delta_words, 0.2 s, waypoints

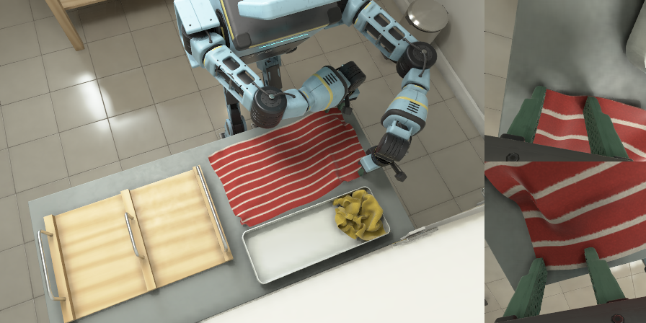R 386 1190 665, 0 100 0, -96 0 -27, 42. L 485 1190 422, 0 100 0, -92 0 -40, 42. Base. Camera 1205, 4 94 35, 100 -4 0

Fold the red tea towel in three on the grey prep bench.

R left 1 down 3 L down 3 away 1 open 10 B500500500
